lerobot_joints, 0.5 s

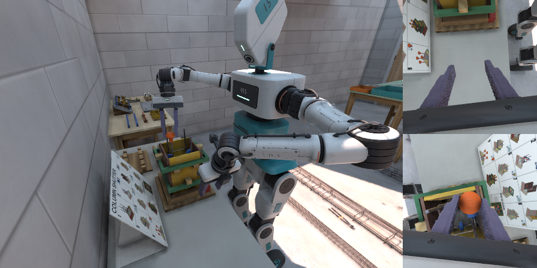R joints 102 28 -89 92 104 -77 -8, 500 -28 1080, 11 33 -94, 95 -32 0, 42. L joints 94 70 -100 110 108 -66 -48, 428 241 960, 5 -42 -91, -99 -12 0, 60. Torso joints 401. Base. Camera 632 719 1439, -32 -84 -44, -93 37 -3
{"right_j1.pos": 102.1, "right_j2.pos": 28.5, "right_j3.pos": -88.7, "right_j4.pos": 91.9, "right_j5.pos": 103.6, "right_j6.pos": -76.8, "right_j7.pos": -7.6, "right_grip.pos": 33, "left_j1.pos": 93.5, "left_j2.pos": 70.1, "left_j3.pos": -100.1, "left_j4.pos": 110.0, "left_j5.pos": 107.5, "left_j6.pos": -65.7, "left_j7.pos": -48.5, "left_grip.pos": 47, "t1.pos": 401.2, "forward.pos": 0.0, "left.pos": 0.0, "turn_left.pos": 0.0}

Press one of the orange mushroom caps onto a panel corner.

{"right_j1.pos": 99.8, "right_j2.pos": 28.9, "right_j3.pos": -89.7, "right_j4.pos": 93.1, "right_j5.pos": 101.5, "right_j6.pos": -74.8, "right_j7.pos": -7.3, "right_grip.pos": 25, "left_j1.pos": 93.5, "left_j2.pos": 70.1, "left_j3.pos": -100.1, "left_j4.pos": 110.1, "left_j5.pos": 107.5, "left_j6.pos": -65.7, "left_j7.pos": -48.5, "left_grip.pos": 47, "t1.pos": 401.2, "forward.pos": 0.0, "left.pos": 0.0, "turn_left.pos": 0.0}
